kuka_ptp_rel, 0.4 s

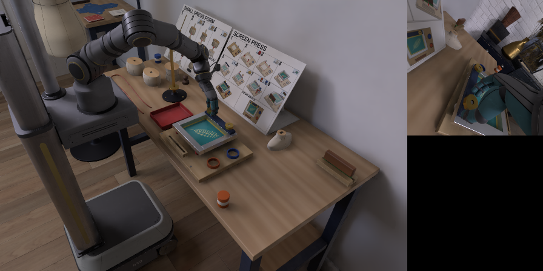R joints 58 52 55 106 97 -78 -41, 436 -202 77, 1 0 -100, -24 -97 0, 42, tips 12 12 104, 18 67 105, 4 67 105. Torso joints 531. Base. Camera -128 -1003 762, 42 64 -64, 83 -55 0

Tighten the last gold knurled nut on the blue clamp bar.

PTP_REL {A1 17.72, A2 -6.75, A3 2.85, A4 12.99, A5 -21.80, A6 32.82, A7 -27.80}
GRIP(42.9)
